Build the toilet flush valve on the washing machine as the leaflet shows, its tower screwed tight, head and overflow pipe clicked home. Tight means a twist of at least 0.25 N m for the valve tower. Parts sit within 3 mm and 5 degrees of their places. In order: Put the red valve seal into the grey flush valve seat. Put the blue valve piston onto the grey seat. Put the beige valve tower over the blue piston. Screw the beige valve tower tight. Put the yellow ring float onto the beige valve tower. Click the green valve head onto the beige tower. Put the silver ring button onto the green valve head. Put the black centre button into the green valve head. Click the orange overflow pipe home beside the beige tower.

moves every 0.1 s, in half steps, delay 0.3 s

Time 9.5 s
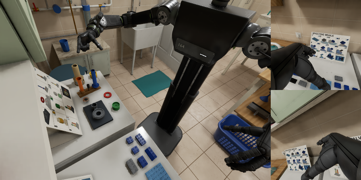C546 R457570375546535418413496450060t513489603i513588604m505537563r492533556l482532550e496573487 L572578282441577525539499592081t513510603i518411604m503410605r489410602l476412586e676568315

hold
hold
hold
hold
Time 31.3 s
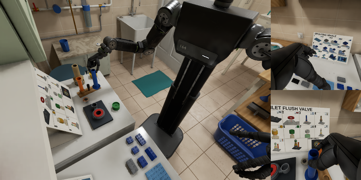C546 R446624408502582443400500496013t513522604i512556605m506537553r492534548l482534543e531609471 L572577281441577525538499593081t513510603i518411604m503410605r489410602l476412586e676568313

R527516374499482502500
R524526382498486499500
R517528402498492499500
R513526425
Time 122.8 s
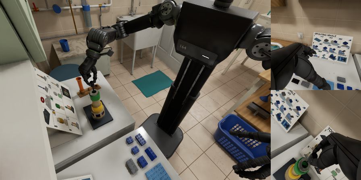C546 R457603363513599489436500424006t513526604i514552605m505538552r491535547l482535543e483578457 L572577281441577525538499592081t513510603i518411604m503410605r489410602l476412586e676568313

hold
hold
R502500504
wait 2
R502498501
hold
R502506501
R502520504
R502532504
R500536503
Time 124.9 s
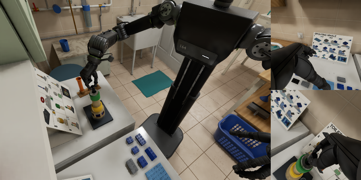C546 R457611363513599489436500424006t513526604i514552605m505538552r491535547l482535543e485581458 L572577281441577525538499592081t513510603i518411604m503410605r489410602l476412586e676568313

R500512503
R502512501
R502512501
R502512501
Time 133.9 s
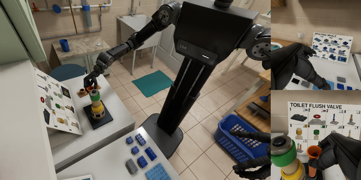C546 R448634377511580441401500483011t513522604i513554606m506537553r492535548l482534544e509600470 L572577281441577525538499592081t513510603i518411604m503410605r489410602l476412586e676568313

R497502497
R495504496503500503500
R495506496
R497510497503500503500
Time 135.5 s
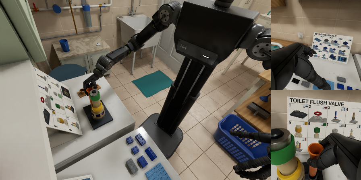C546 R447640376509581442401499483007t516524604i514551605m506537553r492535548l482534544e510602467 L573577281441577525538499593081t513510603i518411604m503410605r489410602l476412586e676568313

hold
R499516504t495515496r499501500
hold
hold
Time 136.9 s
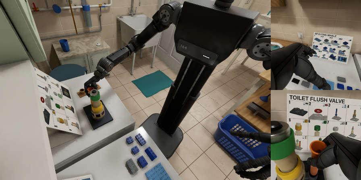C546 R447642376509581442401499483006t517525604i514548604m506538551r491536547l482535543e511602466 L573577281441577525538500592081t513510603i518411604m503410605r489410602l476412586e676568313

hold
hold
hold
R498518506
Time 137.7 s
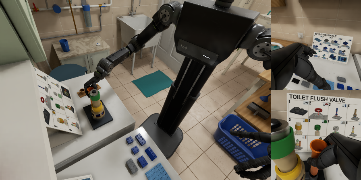C546 R447644376509581442402499483006t517525604i514548604m505539551r491536547l482535543e511603466 L573577281441577525538500592081t513510603i518411604m503410605r489410602l476412586e676568313

hold
hold
R498506506
R500496506
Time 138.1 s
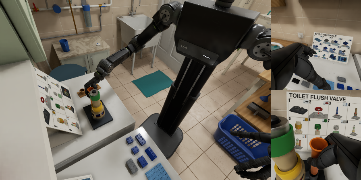C546 R447645376509581442402499483005t519525604i516547604m505539551r491536547l482535543e511603465 L573577281441577525538499592081t513510603i518411604m503410605r489410602l476412586e676568313

R499490504
R499484504
Ri500491497
hold
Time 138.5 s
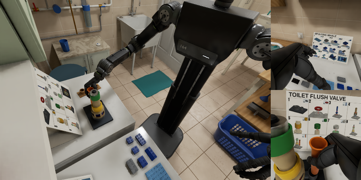C546 R447645376509581442401499483002t517528603i516546603m505539551r491536547l482535543e511603465 L573577280441577525538499592081t513510603i518411604m503410605r489410602l476412586e676568313

R502496501
Rt500512496
Rt500510497i500494497
Rt500509498i500495498
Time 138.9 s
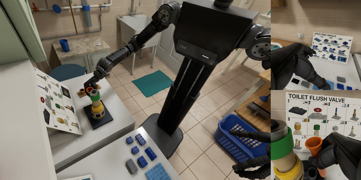C546 R446643376509581443401499483001t515528603i515544603m506539551r491536547l482535543e511603466 L572577281441577525538499592081t513510603i518411604m503410605r489410602l476412586e676568313

Rt500508498i500496498
hold
Rt500507498
Rt500508498
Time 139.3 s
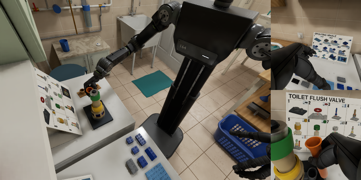C546 R446643376509581443401499483002t516528604i514545604m506539551r491536547l482535543e511602466 L572577281441577525538499592081t513510603i518411604m503410605r489410602l476412586e676568313

Ri501494498
R500500503t500507498i501496499
Ri500496499
Rt500506498
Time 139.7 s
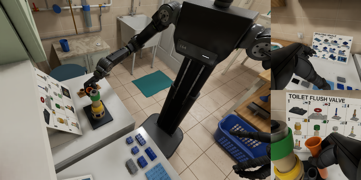C546 R446643376509581443401499483001t516528604i514545603m506539551r491536547l482535543e511602466 L572577281441577525538499592081t513510603i518411604m503410605r489410602l476412586e676568313

R502498501t500504499i500497499
R502496501t499503499i500498499m500499502
R502494501t499502499i500499499r500500501l500500501
Ri500499500m500499503r500499501l500499501
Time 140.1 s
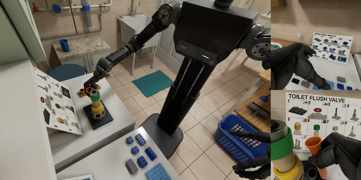C546 R446643376509581443401499483002t516528604i514546604m506539551r491536547l482535543e511602466 L572577281441577525538499592081t513510603i518411604m503410605r489410602l476412586e676568313

Rt499505499i500497499
Rt500507498i501494498m500500502
Rm500500501r500501499l501500500
Rt500507498i501493498
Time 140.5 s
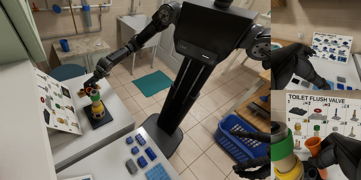C546 R446642376509581443401499483003t516527604i514547604m506538552r491535548l481534544e511602466 L572577281441577525538499592081t513510603i518411604m503410605r489410602l476412586e676568313

R500496503i501494498m500500501l500501499
R503490503i501495498
R503488503t499505499i500497499
Rt499504499l501500500
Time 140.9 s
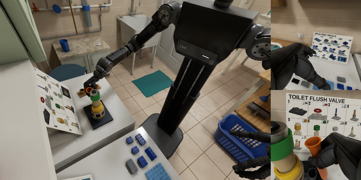C546 R446642376509581443401499483002t516528604i514546604m506538552r491536547l482535543e511602466 L572577281441577525538499592081t513510603i518411604m503410605r489410602l476412586e676568313

Rm500499502r500500501l501499501
Ri500497499r500499501
Rt499503499i500498499m500499503r500499501
Rt499502500r500499501l500500501
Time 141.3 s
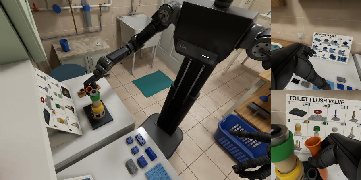C546 R446641376509581443401499483002t516527604i514547604m506538552r491536548l482534543e510602467 L572577281441577525538499592081t513510603i518411604m503410605r489410602l476412586e676568313

R502498501496500499500t500506498i501494498e496496505
R503498500488500498500t500509497i501492497m500500501e500498506
R504498498480502499500t500510497i501492497r500501499l500500499
R505498497470504498500t500509498i501492497
R508500496466506497500m500500501r500501498l500501499
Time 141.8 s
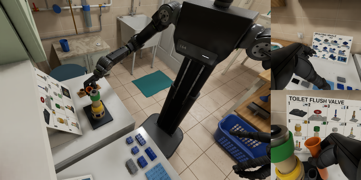C546 R447641376510580440401499483002t516527604i514546604m506537553r491535549l482534544e510602467 L572577281441577525538499592081t513510603i518411604m503410605r489410602l476412586e676568313

R508502496463510498500
R508504499467510499500
R504506501473510498500
R502506504482506500500
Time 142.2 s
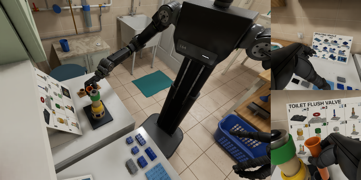C546 R447641375509568428401498486001t516528604i514546604m506538552r492536547l481535543e513603468 L572577281441577525538499592081t513510603i518411604m503410605r489410602l476412586e676568313

Ri501492497
R500502503497502500500t500509497
Rt500510497
R502498501i502491497
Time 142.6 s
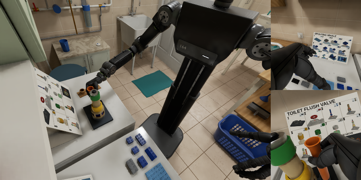C546 R448641374505556417400497491001t516528604i514546604m506538552r492536547l481535543e518605468 L573577281441577525538499592081t513510603i518411604m503410605r489410602l476412586e676568313

hold
R503500500499500502500t500511496i502490496
R503506500497500503500
R503510497495500503500
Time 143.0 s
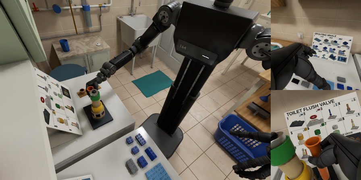C546 R448641374505556417400497492001t516528604i515545604m506538552r492536547l481535543e518606468 L572577281441577525538499592081t513510603i518411604m503410605r489410602l476412586e676568313

R501512498t500512496i501490496
R500512500
R502512501
R502512501m500500501
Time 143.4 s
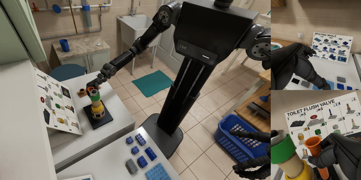C546 R448643374504554416400495492000t517529603i515545604m506538552r492536547l481535543e518606467 L572577281441577525538499592081t513510603i518411604m503410605r489410602l476412586e676568313

R502512501t500513496
R500512503
R500512503
R500512503
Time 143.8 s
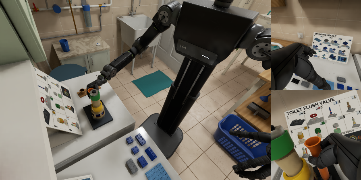C546 R448645374504554416400495492000t517529603i515545604m506538552r492536547l481535543e518606467 L572577281441577525538499592081t513510603i518411604m503410605r489410602l476412586e676568313

R502512501
R502512501
R502512501
R500510503
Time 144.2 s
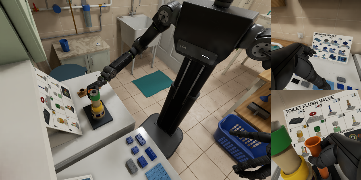C546 R448648374504554416400495492000t517529604i515545604m506538552r492536547l481535543e518606466 L572577281441577525538499592081t513510603i518411604m503410605r489410602l476412586e676568313

hold
hold
R502504501
R502496501
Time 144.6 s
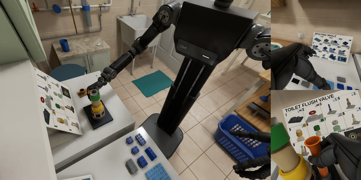C546 R448649374504554416400495492000t518529603i515545604m506539552r492536547l481535543e517606466 L573577281441577525538500592081t513510603i518411604m503410605r489410602l476412586e676568313

R502490501
R502488501t498511496i501489495m500499501
hold
hold
hold
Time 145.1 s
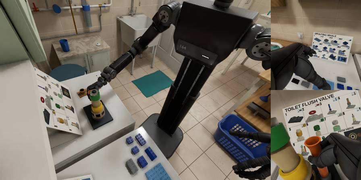C546 R448649374504554416400495492000t517529604i515545604m505539552r492536547l481535543e517606466 L572577281441577525538499592081t513510603i518411604m503410605r489410602l476412586e676568313

Rt500510497i501492497
R503494503t500503499i500498499m500500501
Rt500499500i500501500
R500498503t500499500i500501500
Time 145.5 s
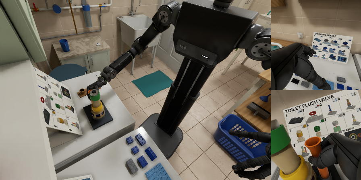C546 R448647374504553416400495492001t516528604i514544603m505538551r492536547l481535543e518606466 L572577281441577525538499592081t513510603i518411604m503410605r489410602l476412586e676568313

R499494523t500499500i500501500
R500486547t500498500i500502500
R499476572501504498500t499494500i499508500m500500502r500500501l500500501
R499468591501508496500t497487500i499517501m500498506r500498503l500498502
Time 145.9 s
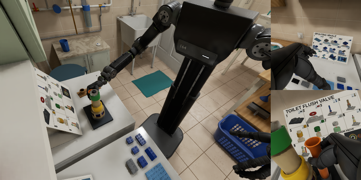C546 R448647375504554416400495492004t516526604i514547604m505539552r492536547l481535543e518606467 L572577281441577525538499592081t513510603i518411604m503410605r489410602l476412586e676568313

R499458604500512494500t496480500i499525500m500498509r500498505l501498505
R499454604500512494500t497483500i499521500m500500506r500499503l501499503
R501458589500510494500t499492500i500510500m500500504
R500468568498508496500r500500502l500500501
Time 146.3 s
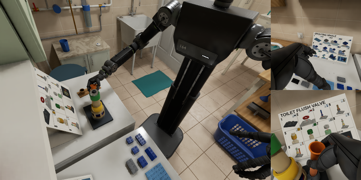C546 R448643387502554416400496495019t515516604i513560605m505537556r492535549l481534545e519602476 L572577281441577525538499592081t513510603i518411604m503410605r489410602l476412586e676568313

R501480540
Rm500500501l500500501
R499496504i500499500r500500502l500500501
Rl500500501
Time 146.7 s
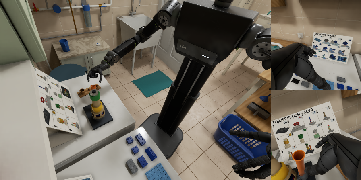C546 R447635403498554416400500502038t513505604i513574605m505537562r492534553l482533548e524593489 L573577281441577525538499592081t513510603i518411604m503410605r489410602l476412586e676568313

Rl500500501
R503500500r500500501
R503502487
R505506473500498500500l501500501
R505508460
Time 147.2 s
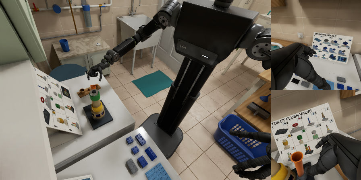C546 R447635404498554416400500502038t513505604i513574605m505537562r492534555l482533549e524592489 L572577281441577525538499592081t513510603i518411604m503410605r489410602l476412586e676568313

R505512457498498499500
R505516454l500499500
R503518456
R502518460
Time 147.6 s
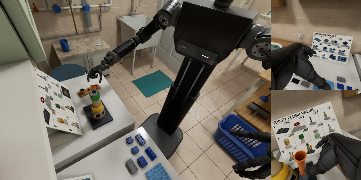C546 R447636399499554416400500501038t513505604i513573605m505537562r492534555l482533550e524595486 L572577281441577525538500593081t513510603i518411604m503410605r489410602l476412586e676568313

R503518469
R501510483
R501504493
hold
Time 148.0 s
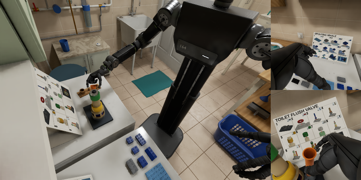C546 R448640390500553415400500501038t513505604i513573605m505537562r492534555l482532550e524603477 L572577281441577525538499593081t513510603i518411604m503410605r489410602l476412586e676568313

hold
hold
Rt500506500i500493500
R502500501t500511500i500487500
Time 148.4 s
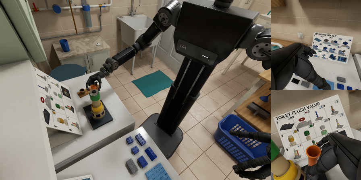C546 R448641388499553415400500501038t513505604i513573605m505537562r492534555l482532550e524603476 L572577281441577525538499592081t513510603i518411604m503410605r489410602l476412586e676568313

Rt500512500i500487500
R502500504t500511500i500488500
Rt499509500i500490500
Rt500509500i500496500
Rt500501500i500499500
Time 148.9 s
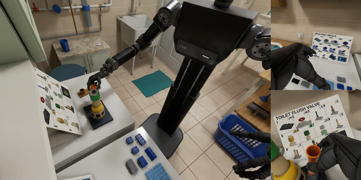C546 R448641388499553415400500501020t513516604i513560605m505537562r492534555l482532550e524603476 L572577281441577525538499592081t513510603i518411604m503410605r489410602l476412586e676568313

Rt500504498i501493498m500500499r500500499
Rt501509497i502486496m500500497r500500497l501500498
R501498498502500501500t501514496i502484495
R502494491510500501500t501515496m500500497l501500498
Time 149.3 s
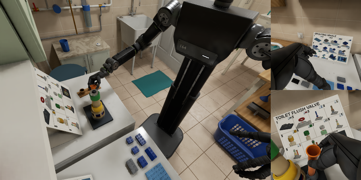C546 R448641389499553415400500501013t513520605i513556605m506537562r492534555l482532550e524603476 L572577281441577525538499592081t513510603i518411604m503410605r489410602l476412586e676568313

R503488481518500500500t501512497i502490497m500500497r500500498l501500498
R501486474527500499500t501507499i501494499r500500498
R499486470531500500500m500500497r500500498l500500498e490516463
R500486469533500499500r500500498e482512462
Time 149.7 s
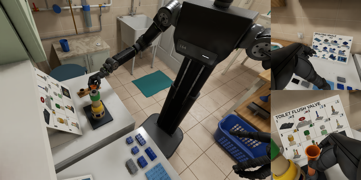C546 R448641388499556417400500501012t513521604i513554605m506537559r492534553l483532548e525604475 L572577281441577525538499592081t513510603i518411604m503410605r489410602l476412586e676568313

R499488470533500499500m500500498r500500498
R500490472531500500500m500501498r500501498l500501499
R501492474528500500500
R501494483518500500500l500501499
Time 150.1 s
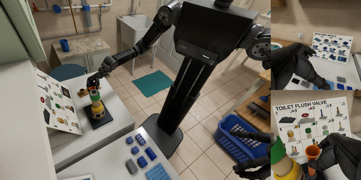C546 R448639382500571430400501501013t513520604i513554605m506537555r492534550l482533545e524607469 L572577281441577525538499593081t513510603i518411604m503410605r489410602l476412586e676568313

Rr499501499l500501499
hold
hold
hold
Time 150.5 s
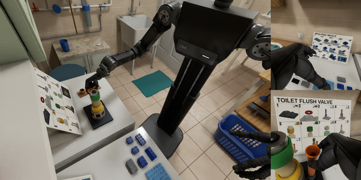C546 R448639378500581442400501501013t513520604i513554605m506538554r492535548l482534544e520609462 L572577281441577525538499593081t513510603i518411604m503410605r489410602l476412586e676568313

R502504501
R502508501
R502512501
R500512503
R502512504
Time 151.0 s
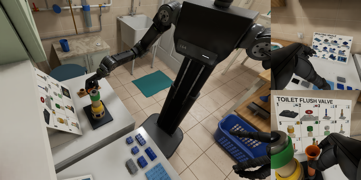C546 R448639378500581442400501501013t513520604i513554605m506538554r491535548l482534544e520609462 L572577281441577525538499592081t513510603i518411604m503410605r489410602l476412586e676568313

R502512504
R502514501
R502512501
Rt500508498i501491497
